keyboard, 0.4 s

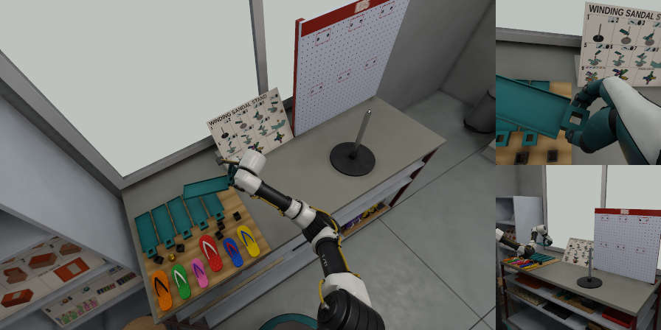R -162 796 541, -39 91 -18, -13 14 98, 34, tips 15 22 124, 25 71 125, 8 71 125, -10 42 56, -22 42 51. Base. Camera 1025, -10 79 60, 99 12 0

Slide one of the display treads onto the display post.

> d11 r55 s11 i2 q23 j2 x15
